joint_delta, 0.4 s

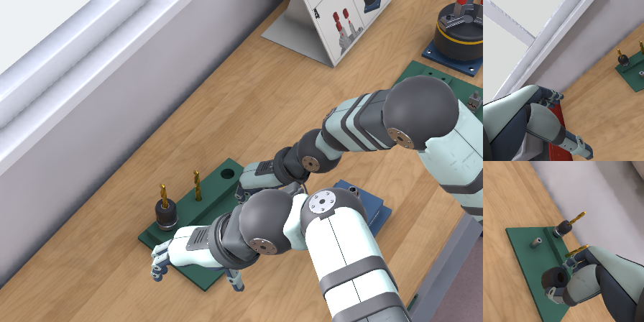R joints 136 2 -26 109 -26 9 -10, 540 -316 95, 1 0 -100, 100 0 1, 21, tips 13 16 104, 13 60 105, 6 37 53, -8 36 47. L joints 152 -2 58 84 60 -28 -4, 509 -18 347, 0 0 -100, -100 0 0, 81, tips 13 10 103, 18 -89 104, 3 -89 105, -11 -90 102. Torso joints 730. Base. Camera 258 470 1229, 23 -59 -77, -94 -35 -1

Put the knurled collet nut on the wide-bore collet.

R564523449566464488432485t501513498i501488498m500500500r500500500 B500500500
